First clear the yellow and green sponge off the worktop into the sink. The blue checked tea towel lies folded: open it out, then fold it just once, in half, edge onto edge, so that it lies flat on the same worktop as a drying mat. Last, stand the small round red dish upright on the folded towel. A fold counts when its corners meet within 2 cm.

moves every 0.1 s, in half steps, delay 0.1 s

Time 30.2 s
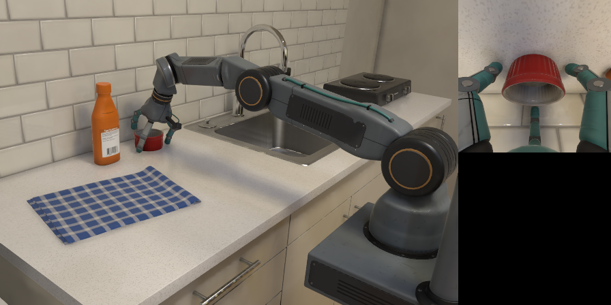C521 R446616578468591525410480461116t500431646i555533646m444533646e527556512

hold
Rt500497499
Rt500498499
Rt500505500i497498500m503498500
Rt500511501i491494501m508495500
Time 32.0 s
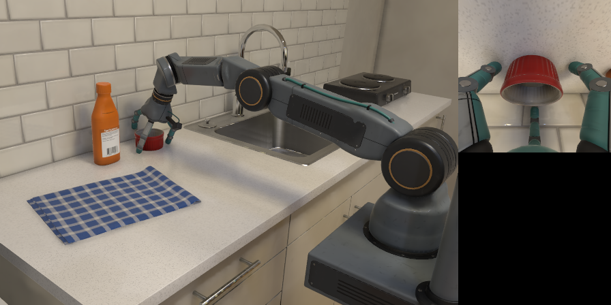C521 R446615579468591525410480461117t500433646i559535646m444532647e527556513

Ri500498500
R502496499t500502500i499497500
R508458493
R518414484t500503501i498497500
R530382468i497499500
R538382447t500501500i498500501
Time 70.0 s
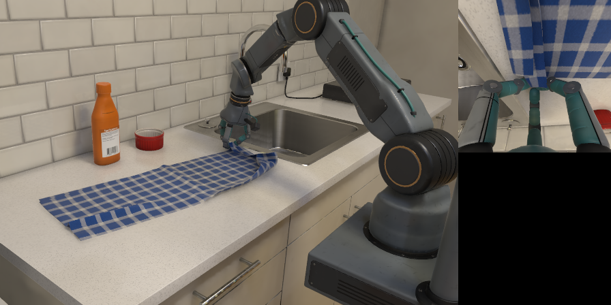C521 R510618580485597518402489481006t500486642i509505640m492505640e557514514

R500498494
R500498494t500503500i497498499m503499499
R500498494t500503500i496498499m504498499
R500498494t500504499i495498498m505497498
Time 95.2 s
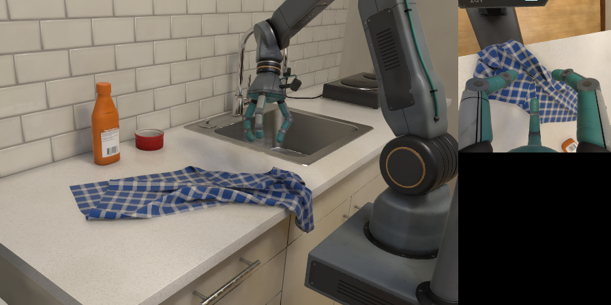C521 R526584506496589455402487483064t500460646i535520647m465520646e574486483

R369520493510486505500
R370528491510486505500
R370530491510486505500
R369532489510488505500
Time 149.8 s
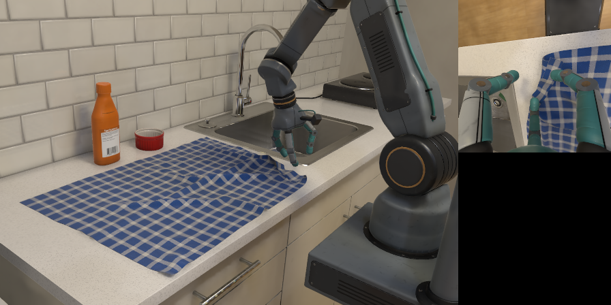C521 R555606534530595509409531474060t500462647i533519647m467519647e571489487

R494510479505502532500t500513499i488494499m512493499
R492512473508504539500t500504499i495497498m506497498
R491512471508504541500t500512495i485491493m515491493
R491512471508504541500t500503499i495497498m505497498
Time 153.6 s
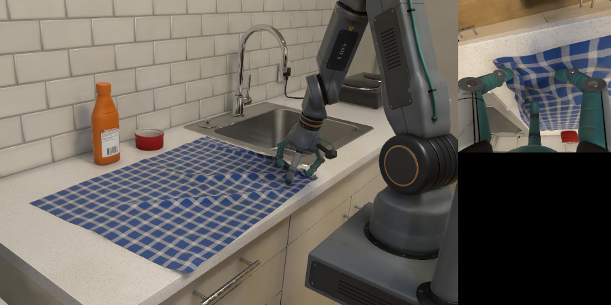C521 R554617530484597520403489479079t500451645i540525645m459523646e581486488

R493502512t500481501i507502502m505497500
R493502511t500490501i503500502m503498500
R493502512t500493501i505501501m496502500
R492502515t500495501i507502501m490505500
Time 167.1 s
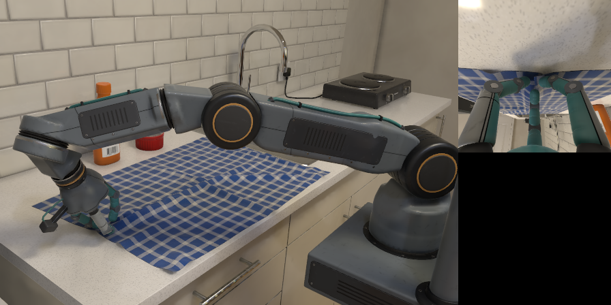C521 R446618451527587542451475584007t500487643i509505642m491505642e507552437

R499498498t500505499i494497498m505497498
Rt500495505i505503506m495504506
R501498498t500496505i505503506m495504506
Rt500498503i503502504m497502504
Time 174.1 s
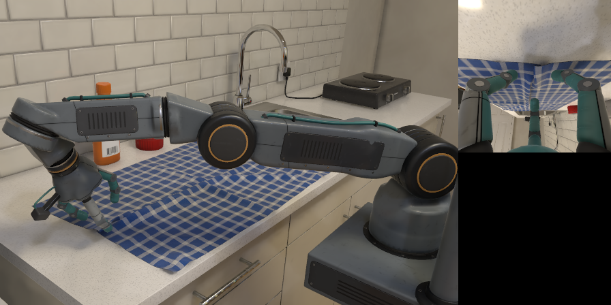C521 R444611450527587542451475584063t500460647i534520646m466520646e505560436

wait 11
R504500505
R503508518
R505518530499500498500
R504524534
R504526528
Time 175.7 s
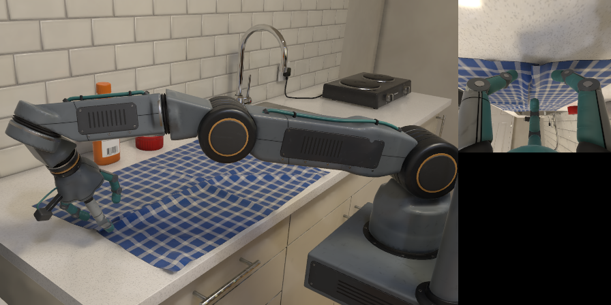C521 R444613453528586542451475584063t500460647i534520646m466520646e505558437

R503524516
R502520508
hold
hold
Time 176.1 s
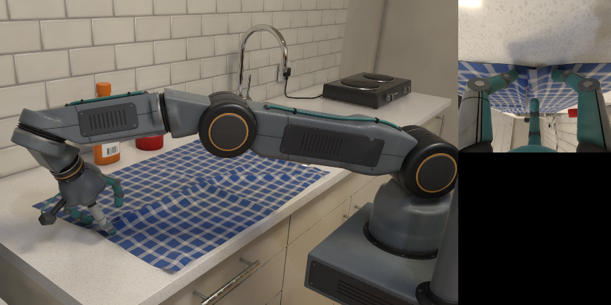C521 R445616455528587541451476584062t500461646i533521646m466520646e505557439

Ri501499501
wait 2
R501508502t500500501i500498500m501499500
R501510502t500505500i494495499m508496499
R498512501t500511498i487491497m514492497
Rt500514497i484489495m517490495
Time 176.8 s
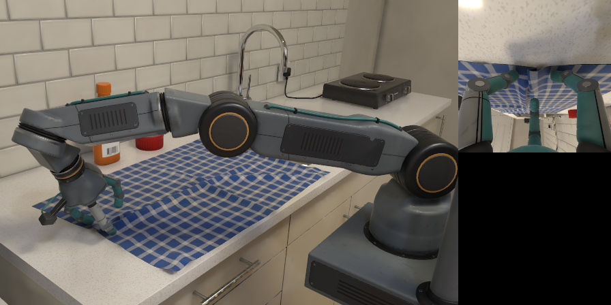C521 R445617455528587541451476584058t500462646i531519646m467519646e505557439

Rt500513497i486491495m515491495
R500504500t500509498i489494496m511494496
Ri495497499m505497499
R501500498t500502501i499499502m500500502
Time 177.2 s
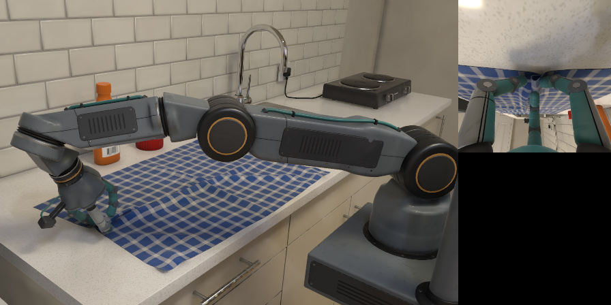C521 R444618455528587541451476584021t500478643i515509641m485508641e505559439

R499500498t500499503i504502504m496502504
Rt500497503i505503504m495503504
R499500498t500498502i503501502m497502502
R499500498t500499502i500500501m500500501
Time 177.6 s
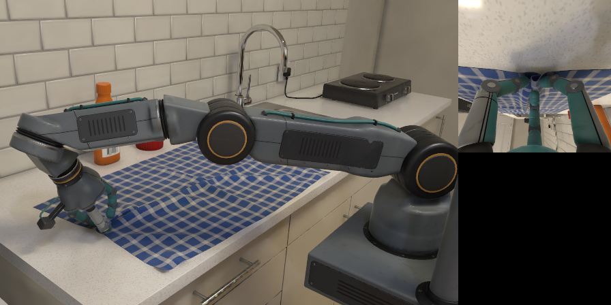C521 R444618455528587542451475584022t500481644i516510644m483510645e505560438

R499498498
Rt500501500i498498499m504498499
R501498498t500506498i492495496m509495496
R501496498t500508497i490494495m511494495
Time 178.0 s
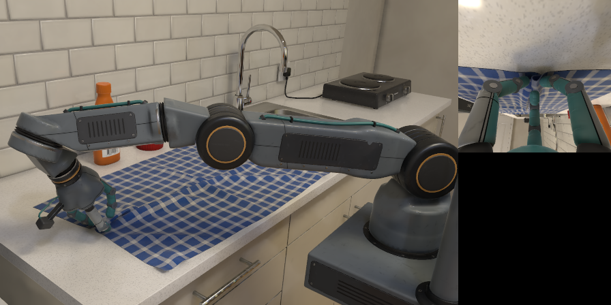C521 R444618454528586542451475584020t500482645i515509645m484509645e505562438

Rt500504499i494496498m505497498
Rt500498502i503501502m497501502
Rt500496503i505502504m494503504
Rm496502503
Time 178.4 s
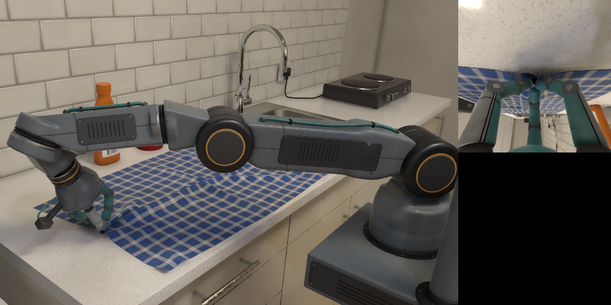C521 R444618454528587542451475584006t500486644i509505642m491505642e504563438

Rt500494502i507504503m493504503
hold
Rt500500501i502501502m498501502
R502502499t500502499i497498499m503498499
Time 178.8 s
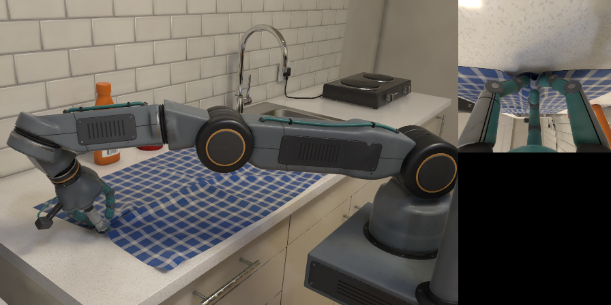C521 R444618454528586542451475584021t500481646i516509646m484509646e504563438

R499502498t500506498i492495497m508495497
R499504498m508496497e499534498
Rt500504499e499530498
R501500498t500503499i496498498m504498498
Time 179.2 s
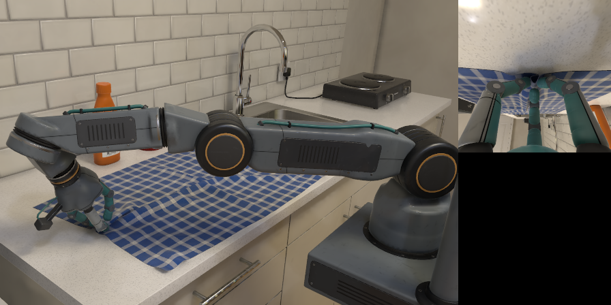C521 R443618453528587542451475584010t500486645i510506644m489506644e504566438

R503502497t500503499e504492499
Ri497498499m502499499e504480499
R503500497m502499499
R502500499499500502500t500501500m501499500
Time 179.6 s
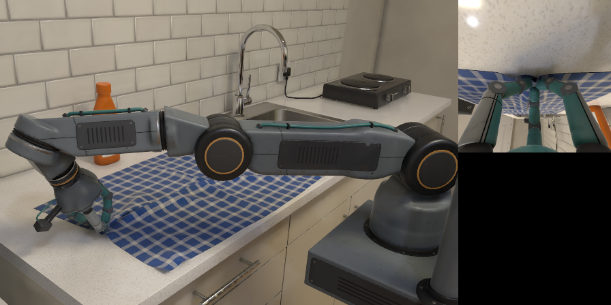C521 R443619453528586542451475584004t500488644i508506643m492505643e504566438

R502500499e502492499
Rt500502500i498497499m502499499
Rt500501500i499498499m502500499
Rt500502500i497496499m503499499
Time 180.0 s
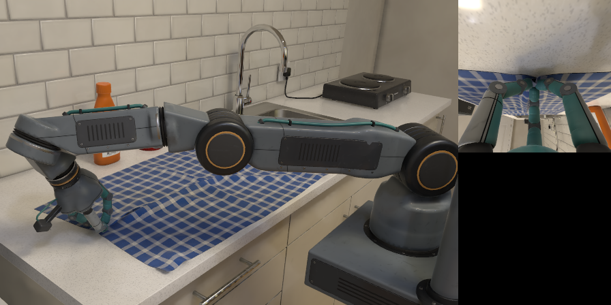C521 R443619453527587541451475584003t500489644i507506643m492504643e504564438

R502500501t500504499i496496498m505498498
Rt500505498i494495496m506497497
Rt500507497i492494495m508496496
Rt500508496i491493494m510495494
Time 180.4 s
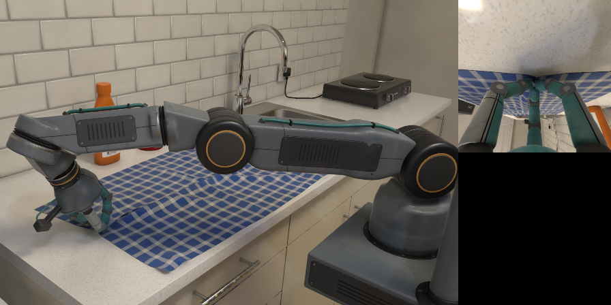C521 R443619453527587541451475584001t500490644i506506644m493504643e504564438

Ri490492493m510494494
Rt500508496
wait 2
R498488501490498507500
R496478499477498513500
R490470495466500520500
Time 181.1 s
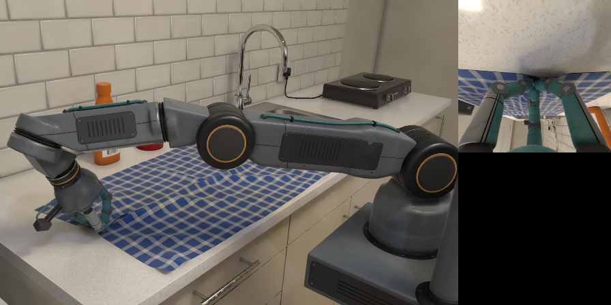C521 R443618452525588539451477584001t500490644i506505643m494503643e505561438

R486470489463502524500
R478474482465502523500
R470480478467502522500
R465488475468500520500
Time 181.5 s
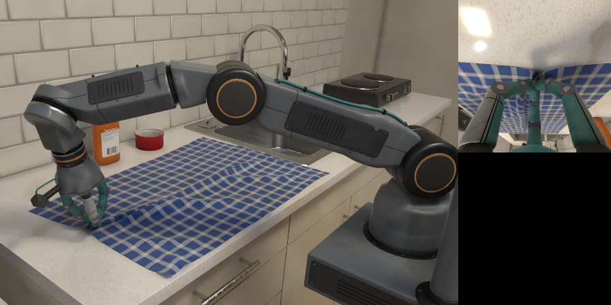C521 R439614449512597519454489588000t500490644i506505643m494503643e509542444

R467492474470500519500t500505498i495495497m505497497
R478496484t500506497i493494496m507496496
R489496493490500507500t500505498i494495497m506497497
Rt500502499i498497499m502499499
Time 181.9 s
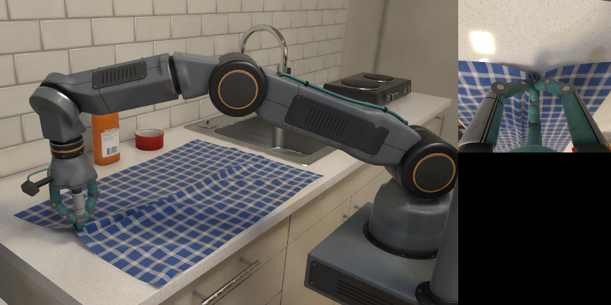C521 R434613446505600506455496589001t500490645i506505644m494503643e509540446

hold
Rt500503499
hold
R506488505495500504500
R513464517483500511500
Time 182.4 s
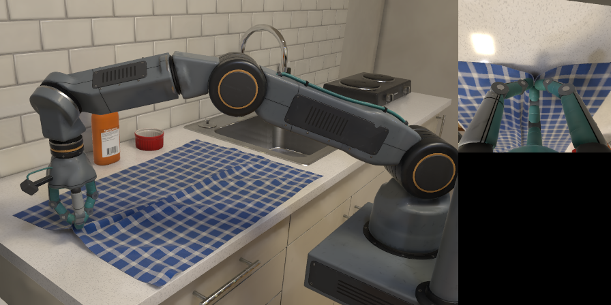C521 R434613445504600505455497589001t500490645i506505644m493504644e510539446

R523438529470500519500
R530422537461500524500t500504499i497496498m504498499
R530420537460500527500t500505498i495495497m505497498
R528420538460500527500t500507497i493494496m507496496
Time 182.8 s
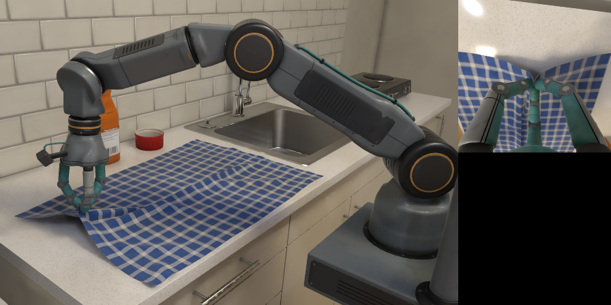C521 R437602450491599486454509588001t500490646i506505645m494503644e519521455

R529418539459500525500t500509496i491493495m509495495
R534414544459500525500t500510495i490492493m510494494
R538412551459500525500t500511494i488491491m512493492
R544410558461500524500
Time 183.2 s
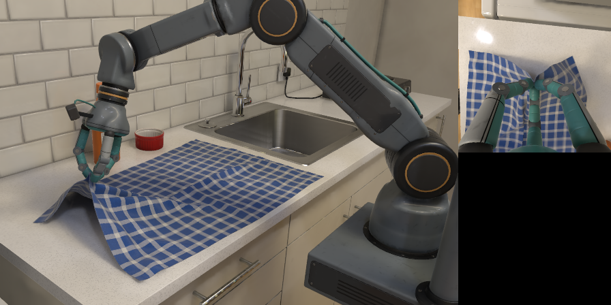C521 R442588456477590464452522585000t500490646i506505645m494503644e531508465

R549410565463500524500
R552410568466500520500i488491492
R555412571470500517500
R556414575474500516500
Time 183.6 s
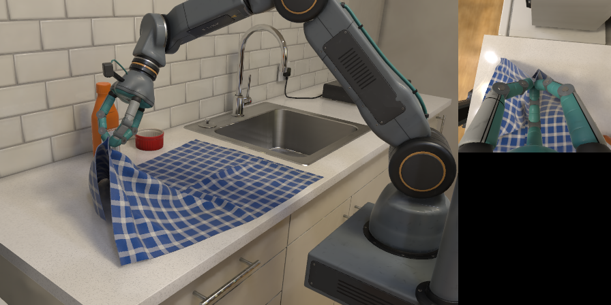C521 R449575466466579449449531580000t500490646i505505645m494503644e539501472

R557418579477498513500
R557420579481498512500
R560424580482498510500
R560424580484500509500
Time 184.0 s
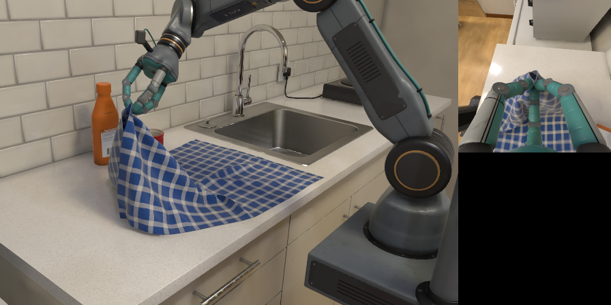C521 R458561478460568439446536576000t500490646i505505645m494503644e549497479

R562428582486500508500
R563434585486500508500
R564442587486500508500
R565454593486498508500
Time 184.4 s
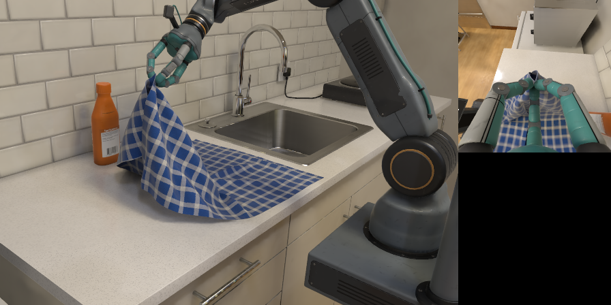C521 R469548492457561433444540573000t500490646i505505645m494503644e556495485

R568470594486498508500
R569490598488500508500
R569514596488500508500
R563540592489500505500
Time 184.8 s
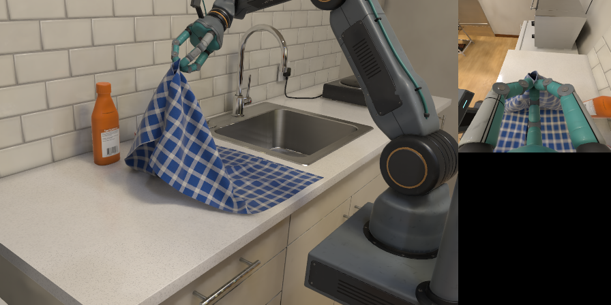C521 R480544509454553429442542569000t500490646i505505645m494503644e561496494

R556566581491498505500t500510495i490492493m510494494
R545586568t500509496i491493494m509495495
R538598557t500505498i496496497m504498498
R535604554498500501500
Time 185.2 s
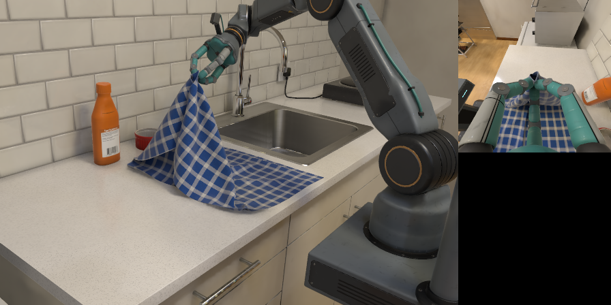C521 R490555522453548426440544567000t500490646i505505645m494503644e563502505

R537604554m504498498
R538604556498500501500
R538600557497500503500
R541598559
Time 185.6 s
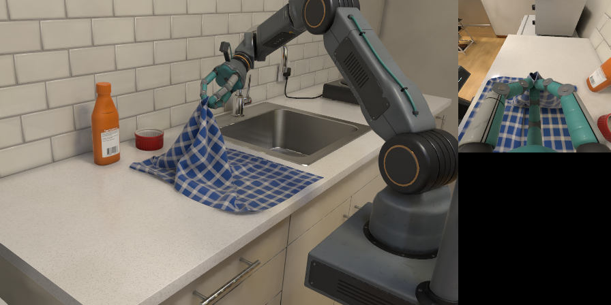C521 R496575533452546425440545566001t500490646i506505645m494503644e563514517

R544594564497500503500
R547592567495500504500
R548588571493500504500
R552582576493500504500
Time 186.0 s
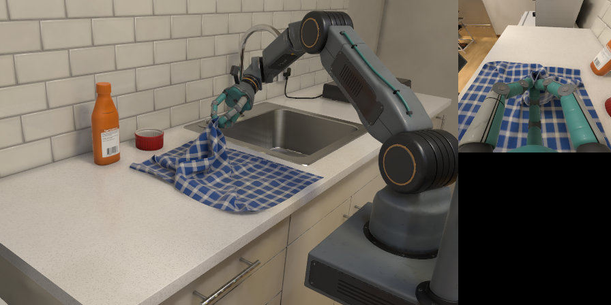C521 R503589543451543424439545565001t500490646i506505645m494503644e564524526

R553578578493500504500
R555574580493502504500
R556574581491502505500t500506497i494495496m506497497
R556572581492500507500t500508496i493494495m507496496
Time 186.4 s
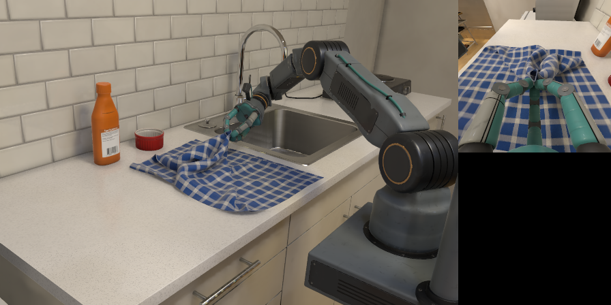C521 R512603556450539422438547563001t500490646i506505645m494503644e568542537

R548564571493500506500t500506497i494495496m505497497
R530542545t500508496i493494495m507496496
R514518519498502501500t500509496i491493494m509495495
Rt500508496i492493495m508495496
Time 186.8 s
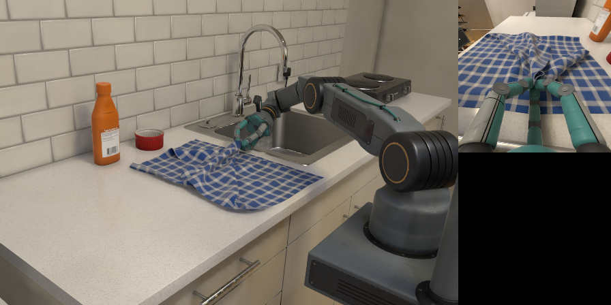C521 R520613567449534421436547561000t500490646i506506645m494503644e573568545

Rt500505498i496495498m504498498
hold
hold
Rt500506497i495495497
Rm505497498
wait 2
R507496504
R512494511
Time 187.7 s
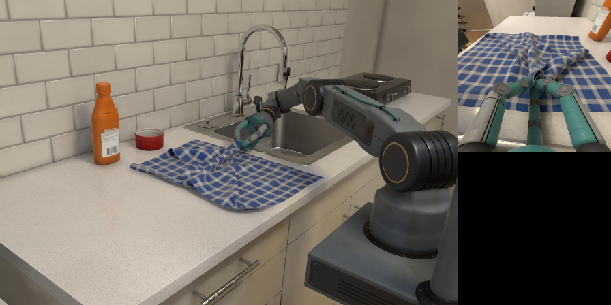C521 R520613567449534421437547561000t500490647i506505646m494503645e574568545

R512496511t500502498i500498498m500500498
Rt500494499i508503500m492505500
Rt500488500i513506501m487508501
Rt500488501i513506502m487508502
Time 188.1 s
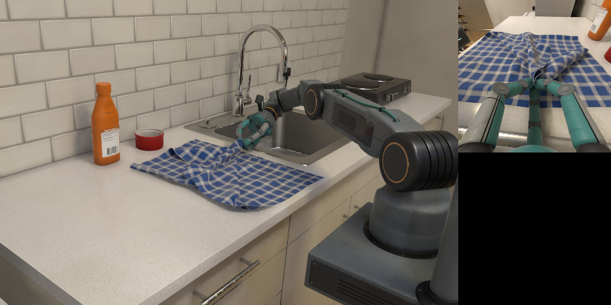C521 R521613569449534421437547561003t500489646i507505645m493504644e574571545

Rm490506502
Rm491506502
Rm491506502
R505500503t500495500i504503500m486509502
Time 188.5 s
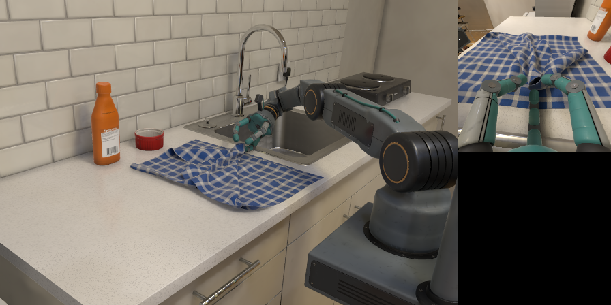C521 R521612569449534421437547562026t500477647i520511647m485508645e574571545

R511494509507498496500t500494500i505503500m484511502
R517486516516498491500m483511501
R521480521521498487500m483511501
R518474520525500486500t500496500i504502500m484510499
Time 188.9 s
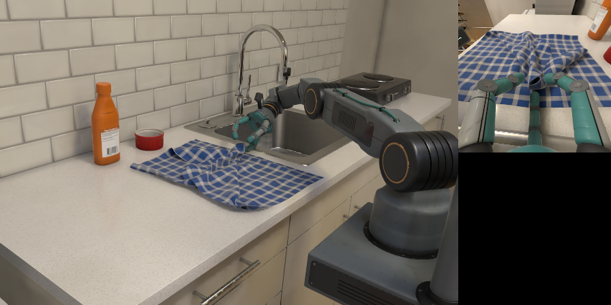C521 R522611571451540423438546564042t500471647i524514647m474516647e575567545

R512462513526500484500t500494500i505503500m487508499
R508450506532500480500t500495500m498501500
R504442501534500480500m506496500
R501438498535500479500m509494501
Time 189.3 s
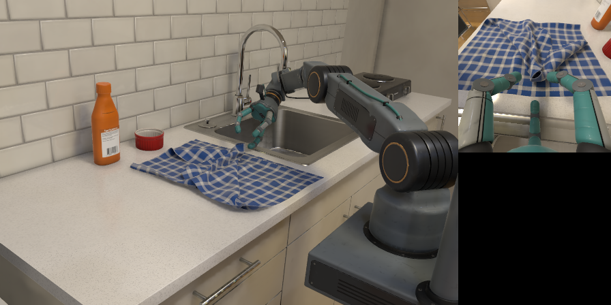C521 R525606573455554429442542570059t500466647i528516647m461523646e575556543

R499438498535500479500m506496500
R496440495533502478500
R489458483525510474500
R480478466519520471500m501499500
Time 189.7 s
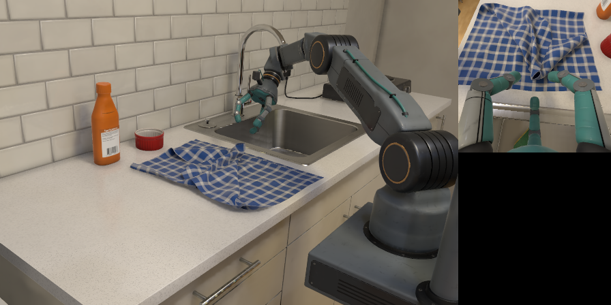C521 R525596573463574444448534578053t500465647i529517647m469518647e572532534

R472492456514526469500
R469496453513530467500
R469498453513530467500
R467498453511530467500
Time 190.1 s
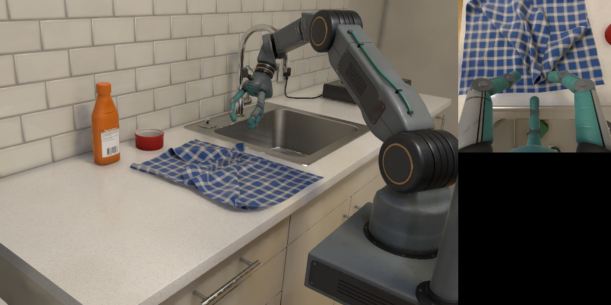C521 R521595568470583454464535587053t500465647i529517647m470517647e569521527

R467498453511530467500
R467498453511530467500
R469500453511530467500
R469500453511532467500
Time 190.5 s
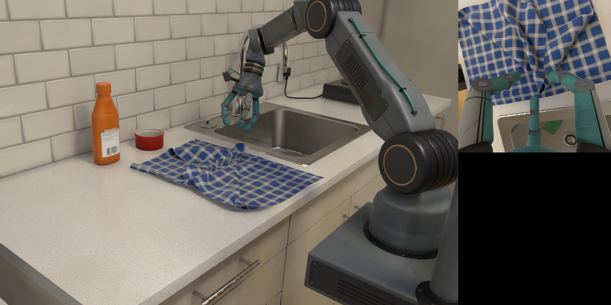C521 R515595560479591464487534593052t500465647i529517647m470517647e564513517

R468500455511532467500
R467500453511530467500
R467500453511530467500
R467500453511530467500
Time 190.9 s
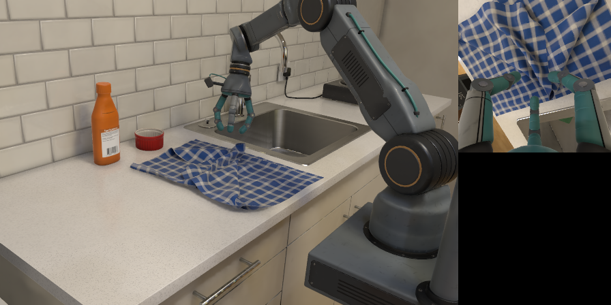C521 R510595553492596473511528595052t500465647i529517647m470517647e559509510

R468500455511530467500
R468500455511530467500
R468502455511530467500
R468502455511530467500
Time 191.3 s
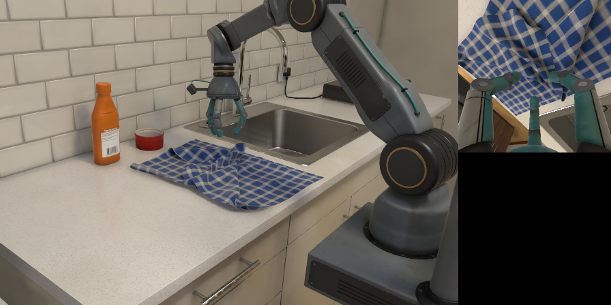C521 R504596545506598479532518593052t500465647i529517647m470517647e551509504

R468502455511530467500
R468500455511530467500
R468502455511530467500
R467502453511530467500
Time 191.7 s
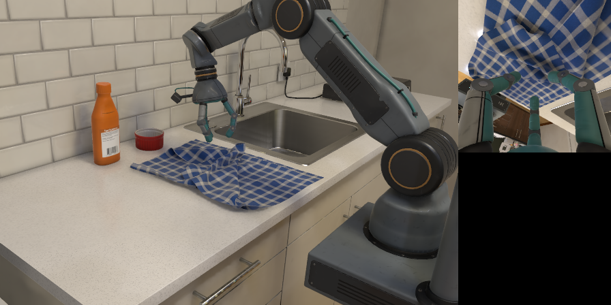C521 R499596538522596483551504586052t500465647i529517647m470517647e543513500

R468502455511530467500
R468504457511530467500
R468512462512530469500
R467522468508526472500
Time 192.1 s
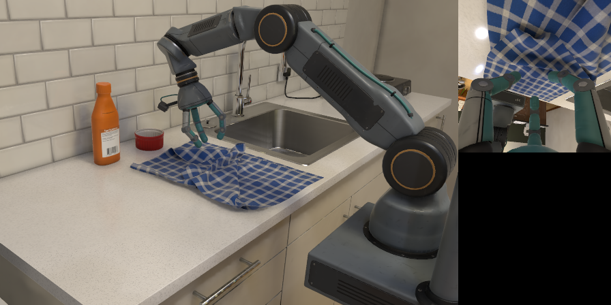C521 R493597530539591483566485574052t500465647i529517647m470517647e531524497

R467546481505518482500
R471562494
R479554500
hold
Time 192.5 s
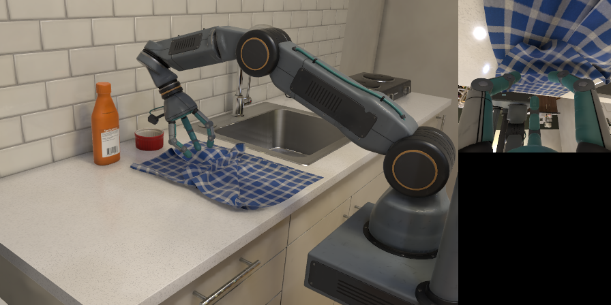C521 R488603527546587482571476566052t500465647i529517647m470517647e525534498

hold
hold
hold
hold
hold
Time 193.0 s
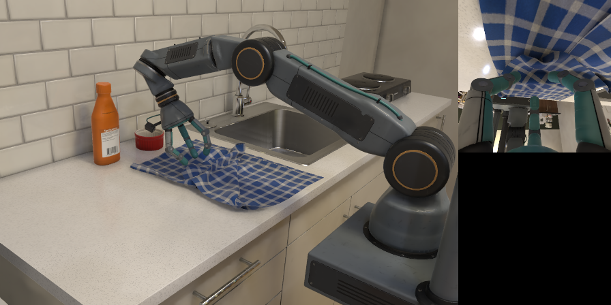C521 R486607527546587482571476566052t500465647i529517647m470517647e524538498

R504498501
hold
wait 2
R508520500502500499500t500497500i503502500m497502500
R515540500
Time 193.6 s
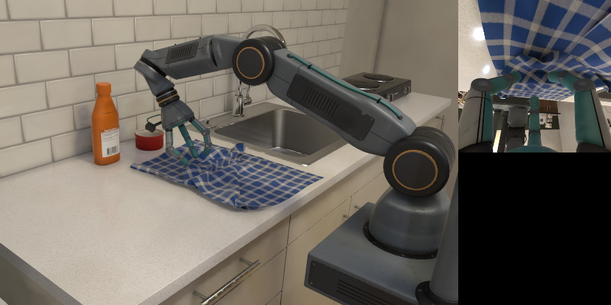C521 R487607527546587482571476566053t500465647i530517647m470517647e524538498

R515550500
R510540499
R504524501
hold
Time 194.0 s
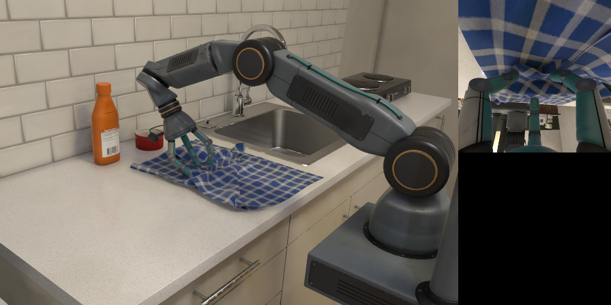C521 R488615527547587482571475566059t500463647i532519647m467519647e524538498

hold
R502498499
Ri501500499
hold
Rt500502499i497498499m503498499
R500500500t500507498i491495498m508495498
Rt500511497i485491496m514492496
